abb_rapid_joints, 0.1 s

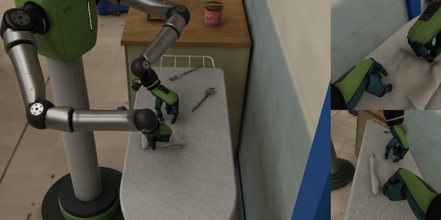R joints 57 33 -58 71 94 -82 -63, 565 -166 894, -11 -6 -99, -5 100 -5, 0, tips 10 43 124, 17 49 125, 7 45 62, -10 43 56, -22 42 51. L joints 74 17 -98 102 31 -84 111, 535 -24 898, 9 -13 -99, -96 -26 -5, 14, tips 15 -26 125, 15 -67 125, 6 -44 74, -10 -40 66, -21 -39 60. Camera 1206 -1059 1924, -43 65 -62, 84 54 -1
T_ROB_R: MoveAbsJ [57.4,33.4,-57.7,71.0,93.6,-82.3,-62.8], vmax, fine, tool0;
T_ROB_R: g_MoveTo 0.0;
T_ROB_R: Set_thumb [9.6,43.1,123.7];
T_ROB_R: Set_index [17.2,48.6,124.8];
T_ROB_R: Set_middle [6.5,44.9,62.4];
T_ROB_R: Set_ring [-10.2,43.0,55.7];
T_ROB_R: Set_little [-22.2,42.1,50.9];
T_ROB_L: MoveAbsJ [74.0,17.3,-98.5,101.5,31.1,-84.0,110.6], vmax, fine, tool0;
T_ROB_L: g_MoveTo 14.3;
T_ROB_L: Set_thumb [15.1,-26.1,124.6];
T_ROB_L: Set_index [15.5,-67.2,125.1];
T_ROB_L: Set_middle [6.4,-43.5,74.2];
T_ROB_L: Set_ring [-10.1,-40.2,66.3];
T_ROB_L: Set_little [-21.4,-39.0,59.7];

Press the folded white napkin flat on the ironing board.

T_ROB_R: MoveAbsJ [57.3,33.4,-57.8,70.8,93.6,-82.3,-63.0], vmax, fine, tool0;
T_ROB_R: Set_thumb [16.1,60.0,117.4];
T_ROB_R: Set_index [20.1,32.7,117.5];
T_ROB_R: Set_middle [6.5,44.9,62.8];
T_ROB_R: Set_ring [-10.6,42.5,55.9];
T_ROB_R: Set_little [-21.7,41.7,51.2];
T_ROB_L: MoveAbsJ [73.2,17.2,-98.8,100.8,30.3,-83.3,110.7], vmax, fine, tool0;
T_ROB_L: Set_thumb [15.2,-26.2,124.9];
T_ROB_L: Set_index [14.9,-67.3,125.2];
T_ROB_L: Set_middle [6.3,-43.5,73.6];
T_ROB_L: Set_ring [-10.2,-40.2,66.6];
T_ROB_L: Set_little [-21.3,-39.1,59.2];
